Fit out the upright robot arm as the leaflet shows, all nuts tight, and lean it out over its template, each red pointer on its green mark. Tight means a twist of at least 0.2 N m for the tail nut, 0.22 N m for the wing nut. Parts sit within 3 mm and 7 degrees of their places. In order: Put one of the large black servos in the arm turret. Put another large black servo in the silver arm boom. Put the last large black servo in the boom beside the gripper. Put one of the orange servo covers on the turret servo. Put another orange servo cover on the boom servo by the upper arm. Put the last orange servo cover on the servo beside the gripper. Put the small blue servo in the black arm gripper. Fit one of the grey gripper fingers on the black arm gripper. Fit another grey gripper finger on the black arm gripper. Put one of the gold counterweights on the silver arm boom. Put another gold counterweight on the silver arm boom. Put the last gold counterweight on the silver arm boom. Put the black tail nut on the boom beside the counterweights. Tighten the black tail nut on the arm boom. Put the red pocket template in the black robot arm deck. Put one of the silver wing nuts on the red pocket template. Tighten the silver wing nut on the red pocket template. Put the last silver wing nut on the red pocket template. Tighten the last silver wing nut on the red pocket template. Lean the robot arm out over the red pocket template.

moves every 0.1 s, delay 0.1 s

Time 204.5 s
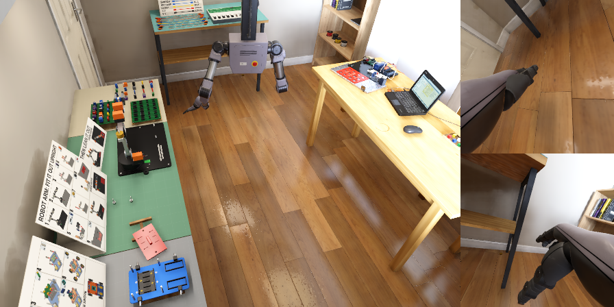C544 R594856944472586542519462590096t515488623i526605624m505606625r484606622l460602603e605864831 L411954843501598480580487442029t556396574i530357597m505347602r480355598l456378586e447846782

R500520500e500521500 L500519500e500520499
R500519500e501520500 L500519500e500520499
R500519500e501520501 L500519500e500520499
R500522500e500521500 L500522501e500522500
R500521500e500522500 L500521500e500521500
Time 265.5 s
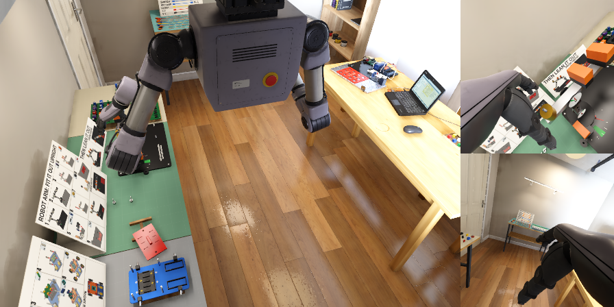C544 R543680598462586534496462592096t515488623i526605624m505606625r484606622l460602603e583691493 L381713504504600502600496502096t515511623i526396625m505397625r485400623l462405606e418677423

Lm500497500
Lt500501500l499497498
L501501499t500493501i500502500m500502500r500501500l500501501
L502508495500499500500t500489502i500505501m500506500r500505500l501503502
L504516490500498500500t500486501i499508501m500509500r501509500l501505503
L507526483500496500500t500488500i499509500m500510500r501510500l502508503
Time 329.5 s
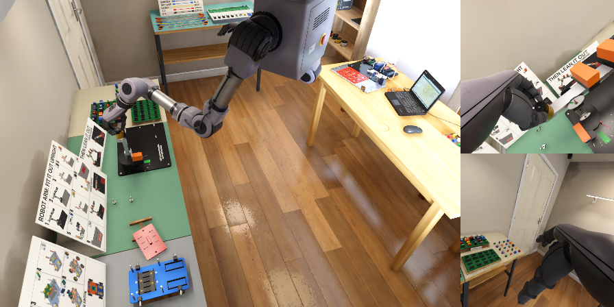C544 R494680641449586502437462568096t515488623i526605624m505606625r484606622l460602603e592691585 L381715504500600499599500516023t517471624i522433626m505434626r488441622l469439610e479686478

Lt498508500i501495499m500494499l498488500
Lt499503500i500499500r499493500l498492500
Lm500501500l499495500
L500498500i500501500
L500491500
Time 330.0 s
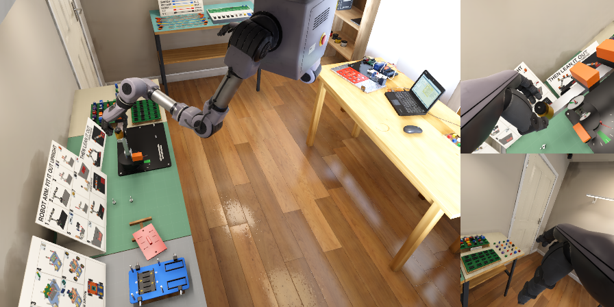C544 R494680641449586502437462568096t515488623i526605624m505606625r484606622l460602603e592691585 L381715504500600499599500516037t515479624i523427626m505427625r487428622l467427610e479686478

L501484497
L506484483501498500500
L513491469502495500500
L517509463502494500500
L516527467502494500500
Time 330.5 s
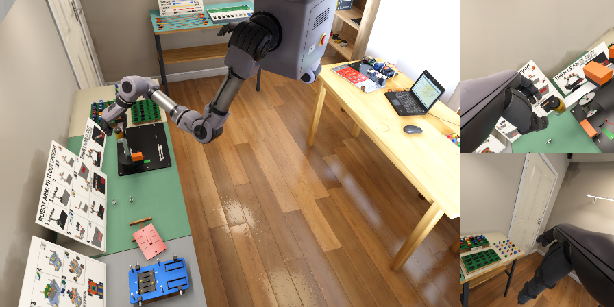C544 R494680641449586501437462568096t515488623i526605624m505606625r484606622l460602603e592691585 L385709496500600501598500520036t515479624i523428625m505428625r487428622l466427610e480686470

L514532471501495500500
L511527476501496500500
L509519481
L507512485500499500500
L504506491500499500500
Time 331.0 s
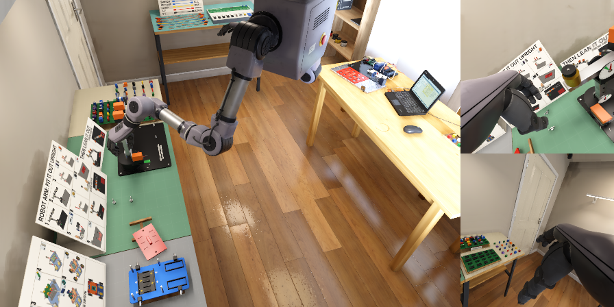C544 R494680641449586501437462568096t515488623i526605624m505606625r484606622l460602603e592691585 L392723483500600503596500527036t515479624i523428625m505428625r487428622l466427610e489686453

hold
hold
hold
Lt500501500i500498500
Lt499508501i501490502m500495501r500505498l500501499
Lt499519502i502482502m500483502r501519486l503515495
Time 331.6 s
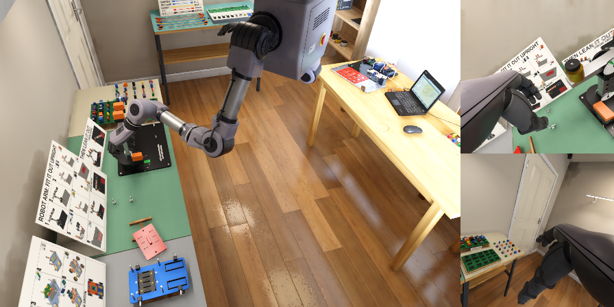C544 R494680641449586502437462568096t515488623i526605624m505606625r484606622l460602603e592691585 L392724481500600503596499528037t515480624i523426625m505428625r487428622l466427610e490686451

Lt500528500i503473500m500473501r502530467l506530481
Lt501525497i502477497m500472499r501526453l506532463
Lr500512461l503520459
Lt500507498r500502478
Ll500500487
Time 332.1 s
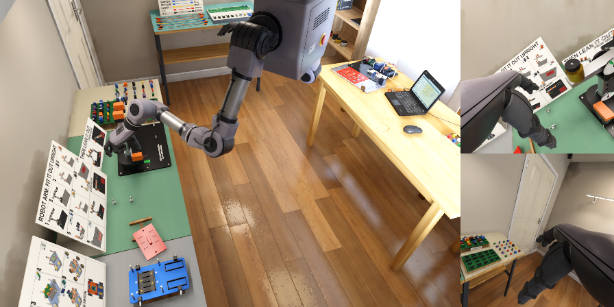C544 R494680641449586502437462568096t515488623i526605624m505606625r484606622l460602603e592691585 L392724481500600503596499528096t515511623i526398626m505395626r489460571l473463568e490686451

Lr500500497l500499495
Lr500500499
hold
L502502496t500491502i500501500m500503500
L506506487t500488502i500505500m500506500
L511511477t500486501i499507500m500509500
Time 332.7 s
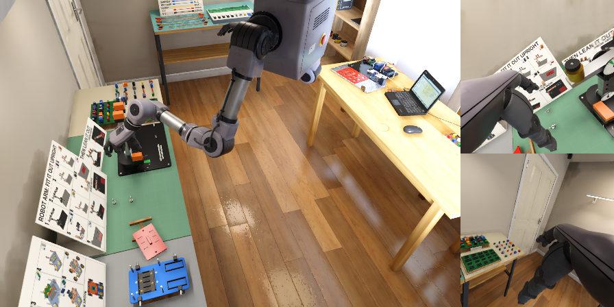C544 R494680641449586502437462568096t515488623i526605624m505606625r484606622l460602603e592691585 L393724481500600503596499528096t515511623i525399626m505394625r489460566l473462560e490685450

L514516468t500488500i500505499m500511500
L517520460t500490500i500503498m500511500
L520524453t500490500i500504499m500511500
L521525450t500489500i499507499m500511500
L521526448501498500500t500489500i499510500m500511500
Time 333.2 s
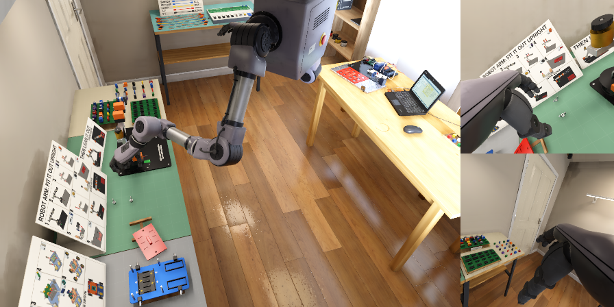C544 R494680641449586501437462568096t515488623i526605624m505606625r484606622l460602603e592691586 L401733463500600503596499528067t515492625i525408626m505410625r489460566l473462560e497678430

L522525448502495501500t500490500i499511500m500511500
L522525450503490501500t500492500i499511500m500511500
L523526452505486500500t500498500i499511500m500505500
L523526452505484500500t500498500i500505500m500505500
L522524455505484500500i500505500m500503500
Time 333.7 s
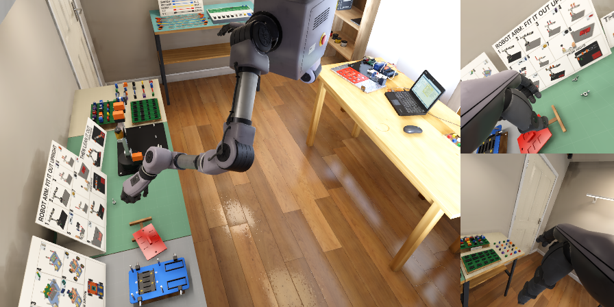C544 R494680641449586501437462568096t515488623i526605624m505606625r484606622l460602603e592691585 L413747436498600508592498540038t515478625i523425625m505426625r489460566l473462560e505664412

L520522459504486500500t500494499i500502499m500504499r500500499l500500499
L517520464503490500500t499500500i500501500m500501500r500499500
L514516472502494500500t499500500i500501500r500499500
L511514478t500502500r500500501
L507510486500499500500
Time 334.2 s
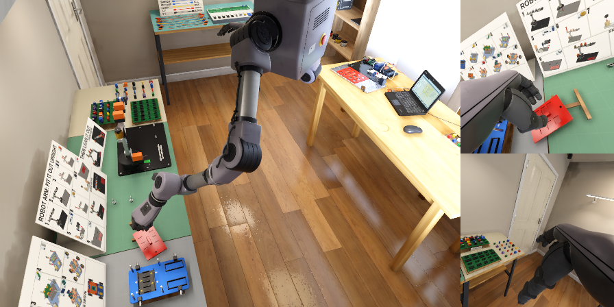C544 R494680641449586501437462568096t515488623i526605624m505606625r484606622l460602603e592691585 L423758416496599514581495559032t515476624i523429625m505429625r489459566l473462559e509661409

L504508492
hold
L500502499
hold
hold
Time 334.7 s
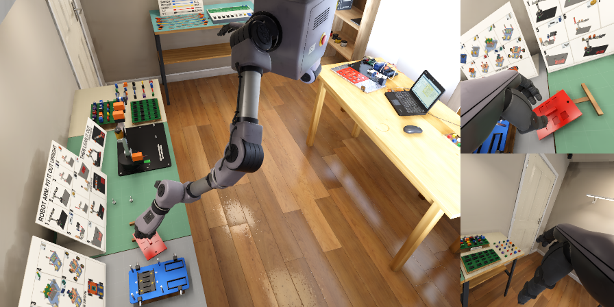C544 R494680641449586502437462568096t515488623i526605624m505606625r484606622l460602603e592691585 L425761412496599514580495559033t515477624i523430625m505429625r489460567l473462559e511662410

hold
L497509499499499500500
L493518499
L492525501499499500500
L492526500498499500500
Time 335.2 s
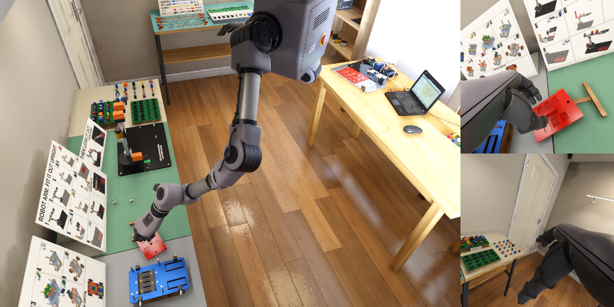C544 R494680641449586502437462568096t515488623i526605624m505606625r484606622l460602603e592691585 L423767411496599513580495560033t515477624i523430625m505429625r489460567l473462559e510667414

L495526501
L498523501t500499500i500501500m500502500
L500517501t500495500i500505500m500505500
L500512500m500505500
L500506500t500496500m500504500
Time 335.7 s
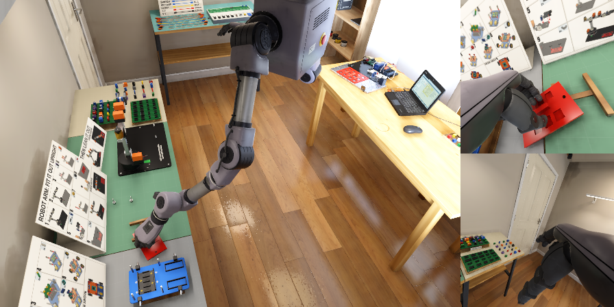C544 R494680641449586502438462568096t515488623i526605624m505606625r484606622l460602603e592691585 L421778412496599512579496561027t515475624i522432625m505432625r489460567l473462559e505677427

L500502500t500498500r500500499
Lt501491498i500504499m500505498r500500497l500500499
Lt501485496i499507498m500507497l500500497
Lt502480493i499511497m500510496r500500497
Lt502482493i499510497m500509497r500500497
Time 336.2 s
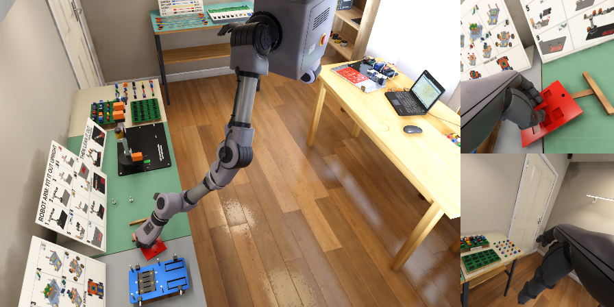C544 R494680641449586502437462568096t515488623i526605624m505606625r484606622l460602603e592691585 L421779412496599512579496561008t516463622i522439624m505440623r489460564l473462557e505678429

Lr500500497l500500498
Lt501485495i499509498m500508497r500500497l500500498
Lt501485494i499509497m500509496r500500497l500500498
Lt502484494i499510497l500499498
Lt502482493m500510496r500499497l500499498
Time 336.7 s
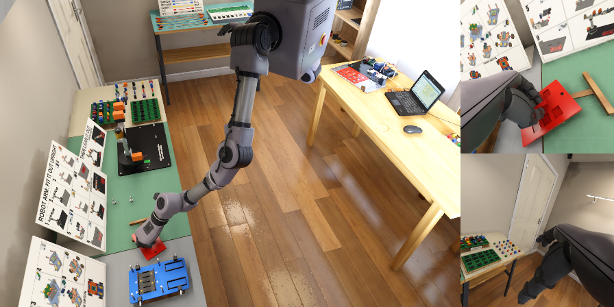C544 R494680641449586502437462568096t515488623i526605624m505606625r484606622l460602603e592691585 L421779412496599512579496561005t516461622i522441624m505442623r489460559l473462554e505678429

hold
L500499500i499510497l500499498
L501493501m500510496r500499499
L502486505
L505483518499501500500
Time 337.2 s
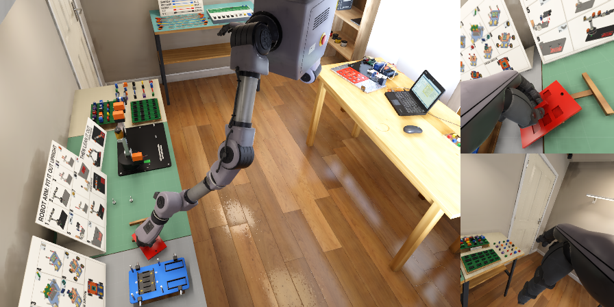C544 R494680641449586501437462568096t515488623i526605624m505606625r484606622l460602603e592691585 L422777412496599512579496561005t516461622i521441625m505442624r488458557l472461551e505678427

L507484533498501499500
L511486548498501499500
L512486556
L513488559499502499500
L512489559498502499500
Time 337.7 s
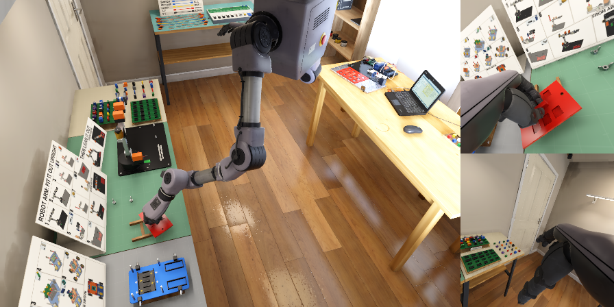C544 R494680641449586502437462568096t515488623i526605624m505606625r484606622l460602603e592691585 L426769434497600509580497560004t516461622i521441625m505442624r488458556l472461551e515677426

L511489561497502499500
L512489560497503499500
L511488559497503499500
L511488557497503499500
L511490552498502499500
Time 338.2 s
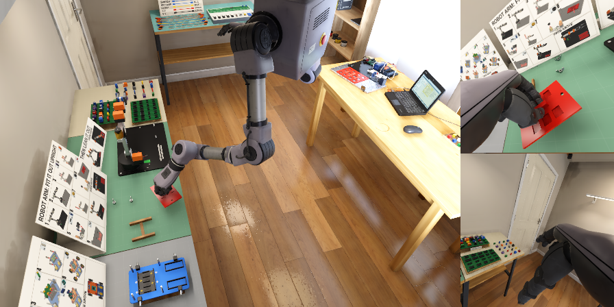C544 R494680641449586502438462568096t515488623i526605624m505606625r484606622l460602603e592691585 L432763465499600503583500556004t516461622i521441625m505442624r488458556l472461551e524687444

L511491545498502499500
L510493537
L508494532499501499500
L506495524i499511496m500510495r500499499l500499499
L504496518
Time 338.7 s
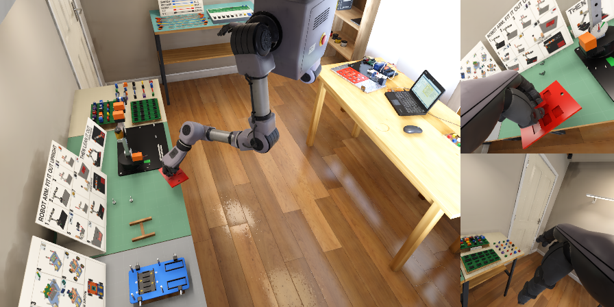C544 R494680641449586502438462568096t515488623i526605624m505606625r484606622l460602603e592691585 L437759486500600499584500554004t516461622i521441625m505442624r488458556l472461551e530692465

L503498508
hold
L500500500
hold
hold
B507500493
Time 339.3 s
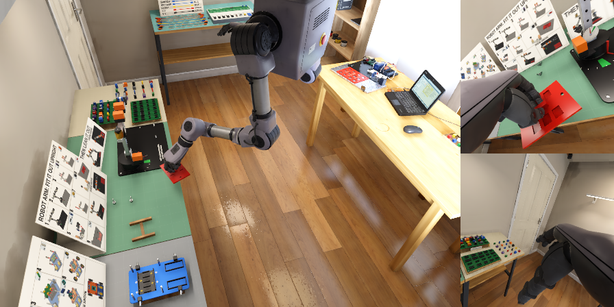C544 R494680641449586502437462568096t515488623i526605624m505606625r484606622l460602603e592691585 L438758489500600500584500554004t516461622i521441625m505442624r488457555l472460550e532692469

B520501482
B534501469
B546502458
B555501451
B560501446
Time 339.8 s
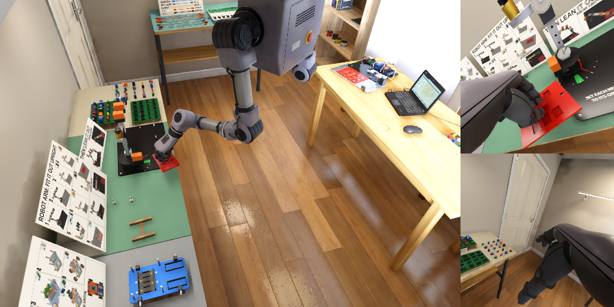C544 R494680655449586507445462574096t515488623i526605624m505606625r484606622l460602603e587691589 L423758510500600500589500545004t516461622i521441625m505442624r488457555l472460550e517692478

B563501443
B561501444
B556501449
B545501458
B534501468
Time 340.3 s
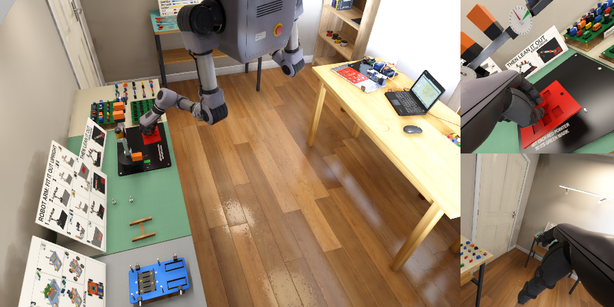C544 R496680682452586516460462583096t515488623i526605624m505606625r484606622l460602603e575691600 L398758555500600499596500527004t516461622i521441625m505442624r488457555l472460550e484692505

B520501481
hold
hold
Lt502483493
hold
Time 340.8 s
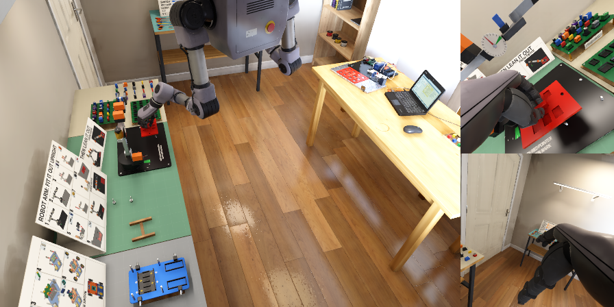C544 R498680688453586519464462585096t515488623i526605624m505606625r484606622l460602603e571691603 L394758565500600499598500522004t516461622i521441625m505442624r488457555l472460550e475692515

hold
hold
L502505509
L503511519
L503516528
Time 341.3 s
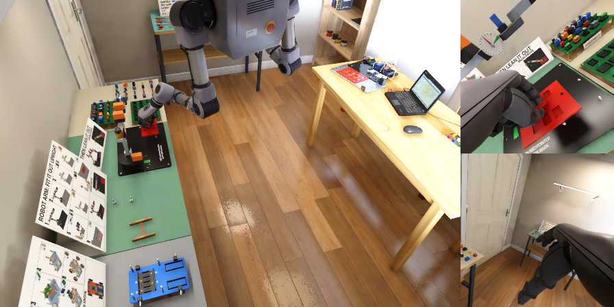C544 R498680688453586519464462585096t515488623i526605624m505606625r484606622l460602603e571691603 L394759568500600500598500522004t516461622i521441625m505442624r488457555l472460550e475692516

L503519531
L503519529
L503518523
L501514514
L500510507501501500500
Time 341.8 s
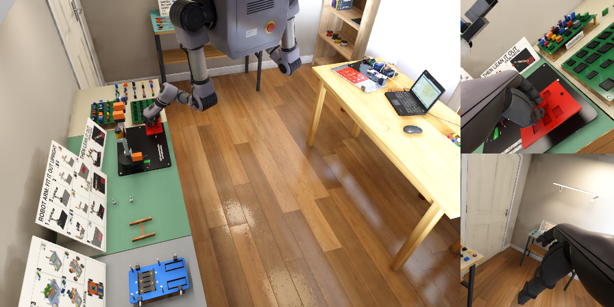C544 R498680689453586519464462585096t515488623i526605624m505606625r484606622l460602603e571691603 L396769582500600499597500522004t516461622i521441625m505442624r488457555l472460550e472693530

L500506503
L500503501
L500501501
L499500501
hold
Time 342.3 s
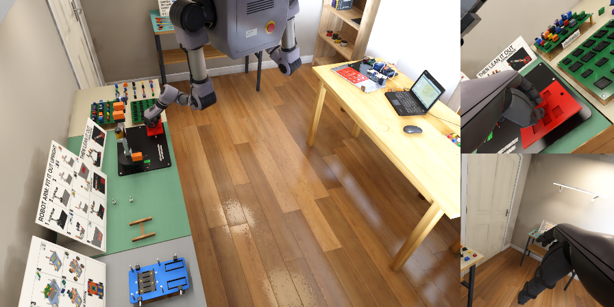C544 R498680689453586519464462585096t515488623i526605624m505606625r484606622l460602603e571691603 L396772583500600500598500521004t516461622i521441625m505442624r488457555l472460550e471693532

hold
hold
hold
hold
L501500499
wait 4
L500502500499500501500t501484494i499512495m500511495
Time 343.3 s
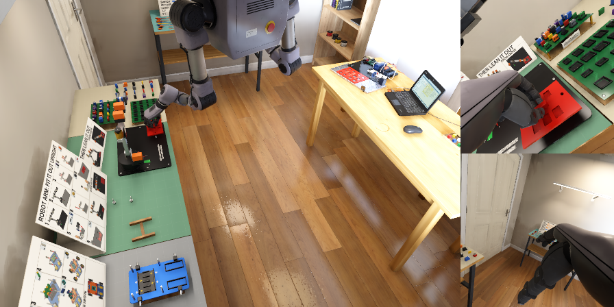C544 R498680689453586519464462585096t515488623i526605624m505606625r484606622l460602603e571691603 L396772583500600500598500521004t516461622i521441625m505442624r488457555l472460550e471693532

L500504500499499502500
L500505500500499503500
L500506500500500503500
L500506499t502482493i499510496m500509495
L500505500
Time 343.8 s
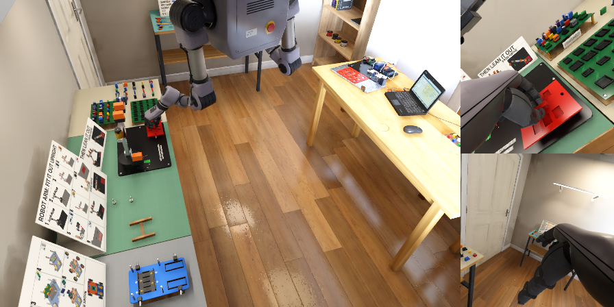C544 R498680689453586519464462585096t515488623i526605624m505606625r484606622l460602603e571691603 L395774583497600499597503522005t516462623i521442624m505443624r488457555l472460550e471693533

L500505500
L500506500
L500506499
L499506500
L499505500
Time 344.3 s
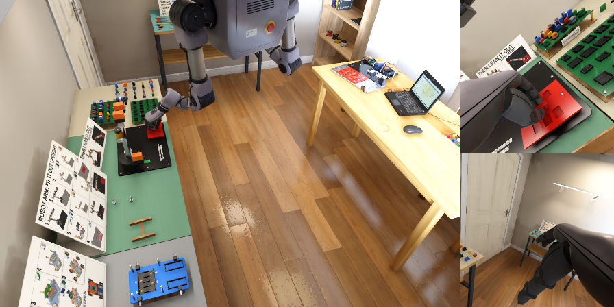C544 R498680689453586519464462585096t515488623i526605624m505606625r484606622l460602603e571691603 L395777583496600499598504522005t516462623i521442624m505443624r488457555l472460550e469693534

L499505500
L500505500
hold
hold
hold
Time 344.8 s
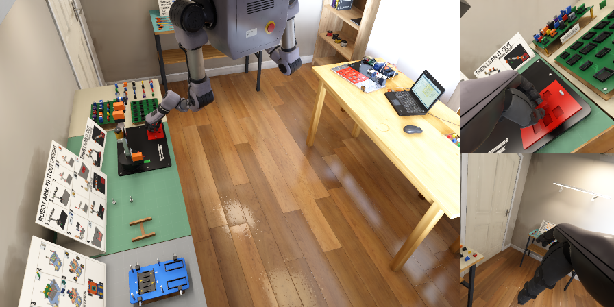C544 R498680689453586519464462585096t515488623i526605624m505606625r484606622l460602603e571691603 L395779583496600499598504522005t516462623i521442624m505443624r488457555l472460550e468693534

L500501500t501490497i500506498m500505498
Lt500499500i500501500m500501500
Lt500501500i500499500m500499500
hold
Lt500500499i500499500m500499500
Lt500501500i500499500m500499500
Lt500504500i500495500m500495500
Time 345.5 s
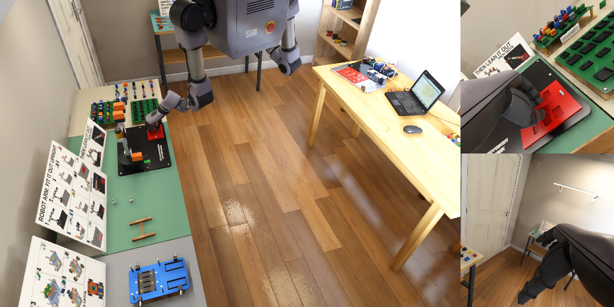C544 R498680689453586519464462585096t515488623i526605624m505606625r484606622l460602603e571691603 L395780583496600499598504522009t516464623i522440625m505441624r488457555l472460550e468693535

Lt500507501i501494500m500493500r500502504l500502504
Lt499507501m500494501r500503506l501503505
Lr500502508l501502506
L500496500i500499501l500501505
L500489500m500499500r500500504l500500504
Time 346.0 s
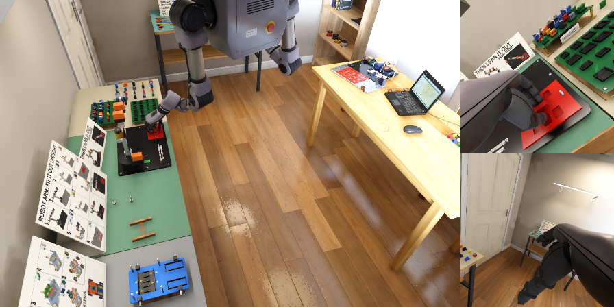C544 R498680689453586519464462585096t515488623i526605624m505606625r484606622l460602603e571691603 L395779583496600499598504522023t515472624i522434625m505434625r489460562l473462556e468693535

L501482494r500500503
L501478482
L503480467500498500500
L506484453500495500500
L510488446500492500500
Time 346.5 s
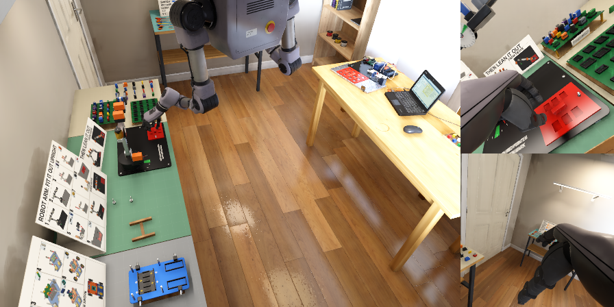C544 R498680689453586519464462585096t515488623i526605624m505606625r484606622l460602603e571691603 L396770573496600500597504524024t515472624i522434626m505434625r489460566l473462559e473693526

L514491444500489499500
L516494445500487499500
L519497445500485500500
L522500443500482500500
L523504446500480499500
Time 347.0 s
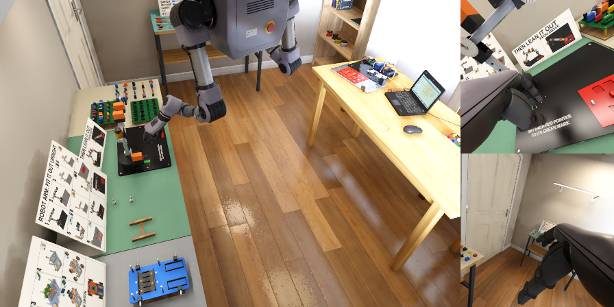C544 R498680688453586519464462585096t515488623i526605624m505606625r484606622l460602603e571691603 L405766543497600500589503546024t515472624i522434626m505434625r489460566l473462559e482688504

L520507446500478499500
L515509446500478499500
L505511445500481499500
L488511448500489499500
L475510453499495500500
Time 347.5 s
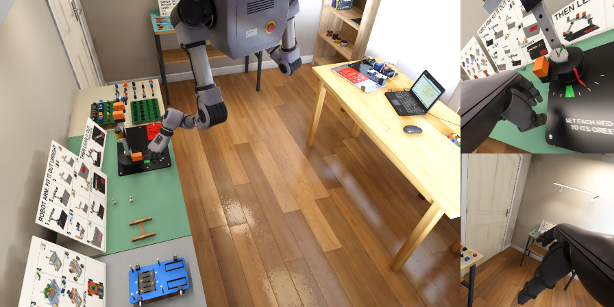C544 R498680689453586519464462585096t515488623i526605624m505606625r484606622l460602603e571691603 L413771515499600500567501574024t515472624i522434626m505434625r489460566l473462559e483681488

L469506460
L470503467
L474501475
L478500481
L483500487
